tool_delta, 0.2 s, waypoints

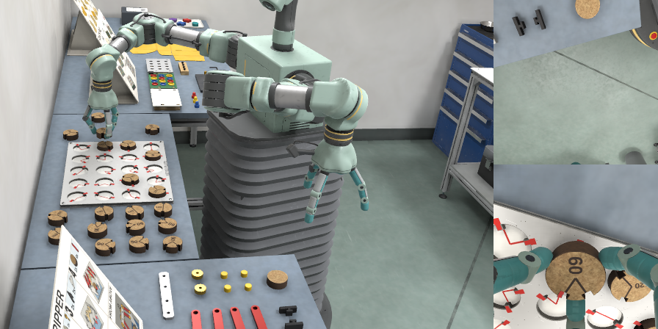R -405 869 1787, 0 100 0, 100 0 -1, 45, tips 0 -30 146, 26 15 146, -26 15 146. L 231 672 1111, 0 100 0, -44 0 90, 142, tips 0 82 147, 71 -41 147, -71 -41 147. Base. Camera 932, 4 47 88, 100 -8 0

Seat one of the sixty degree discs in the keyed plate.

R451512499500500475485t500511496i485492494m515492494 L500500500500500500500 B500500500
